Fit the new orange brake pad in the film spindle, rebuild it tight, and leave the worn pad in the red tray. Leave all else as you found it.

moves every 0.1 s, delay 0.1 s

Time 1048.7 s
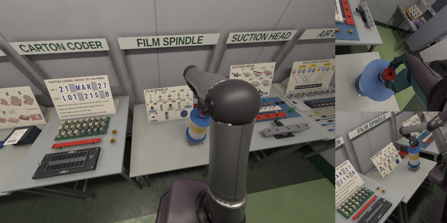C548 R556626360500600500570500429037t515521624i524574625m507573625r490543556l478542551e537545292 E513548

R502499499500534500500
hold
hold
hold
Rt503522495i498488498m499491498
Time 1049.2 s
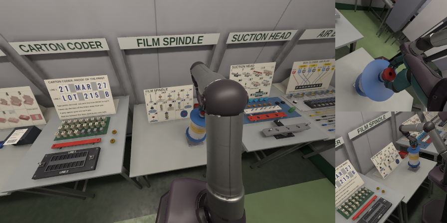C548 R556626360500600500537500407037t515521624i524574625m507572625r490543556l478542551e537550300 E513548

R502499499500499500500t501508498i499496499m500496499
Rt500499500i500501500m500501500
R501499499500495500500t500497500i501503500m501503500
R501499499500477500500t500496500i500505500m500505500
R501499499500457501500t501492500i500508500m500508500r500500503l500500502
R500499498500443500500t501494500i500504500m500507500r500500504l500499504
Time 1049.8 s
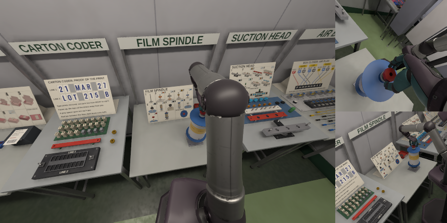C548 R556626360500600499552500415046t515517624i524578625m507577625r490543556l478542551e537550299 E513548

R500499498500437500500t500497500m500503500r500499504l501497506
R500499498501434500500r500497504l501499504
R501499499501434500500r500497504l500500502
R500499499501433500500r500498503l500500502
R500499499500434499500r500500502
